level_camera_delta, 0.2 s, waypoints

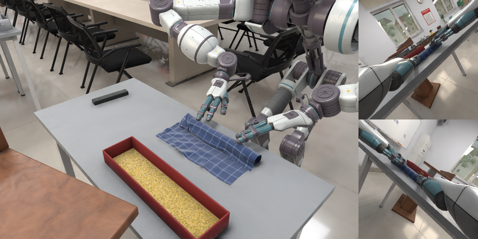R 124 606 920, -17 92 -34, -42 -38 -82, 37, tips 72 128 92, 38 177 119, 6 192 123. L 281 607 740, -36 92 -13, 87 38 30, 36, tips 72 -128 92, 37 -175 123, 6 -192 122. Base. Camera 1363, -1 55 84, 100 2 0

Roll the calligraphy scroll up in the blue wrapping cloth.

R502501501501500500498t499500500i500499501m501496504 L501501502501500499496t500500500i500501500m500505506 B500500500
